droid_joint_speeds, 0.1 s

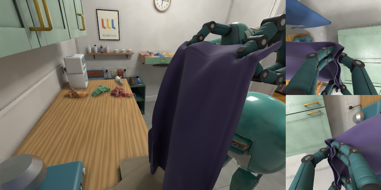R joints 164 37 -78 78 51 -98 -96, 576 13 1400, 97 -20 -12, -9 18 -98, 0, tips 0 -11 145, 12 3 147, -12 3 146. L joints 149 70 -62 96 -116 76 44, 595 134 1401, 97 -18 -16, 13 -18 97, 0, tips 0 11 146, 12 -5 148, -12 -3 146. Torso joints 371. Base. Camera 817 233 1433, -42 -79 -44, -89 45 3

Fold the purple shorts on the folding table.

[-0.08, -0.07, 0.18, -0.11, -0.19, -0.06, -0.12, 1.00, 0.000, 0.000, 0.000, 0.000, 0.000, 0.000, 0.000, 0.000, 0.000, 0.03, -0.05, -0.01, -0.15, -0.10, -0.16, -0.10, 1.00, 0.000, 0.000, 0.000, 0.000, 0.000, 0.000, 0.000, 0.000, 0.000, 0.001, 0.000, 0.000, 0.00]
